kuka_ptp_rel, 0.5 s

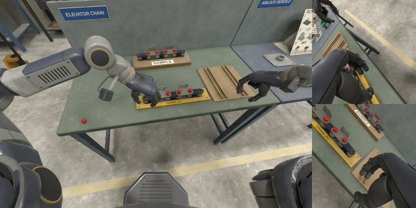R joints 87 74 -65 103 88 -81 -14, 433 -371 1042, 0 0 -100, 90 43 0, 37, tips 15 21 124, 23 72 125, 6 73 125, -10 40 66, -22 39 59. L joints 41 92 -80 108 105 -66 -28, 395 39 1042, 10 6 -99, 2 100 6, 37, tips 15 -21 124, 24 -73 125, 7 -73 125, -10 -40 66, -22 -39 59. Torso joints 583. Base. Head 0 54. Camera 106 -2 1434, 58 0 -81, 0 -100 0

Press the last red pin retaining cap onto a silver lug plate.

R: PTP_REL {A1 0.07, A2 -0.24, A3 -0.19, A4 -0.02, A5 -0.17, A6 0.13, A7 -0.17}
R: GRIP(36.1)
L: PTP_REL {A1 16.19, A2 -5.35, A3 1.77, A4 -1.13, A5 6.66, A6 -8.34, A7 -17.78}
L: GRIP(36.7)
SET_torso({t1 1.6})
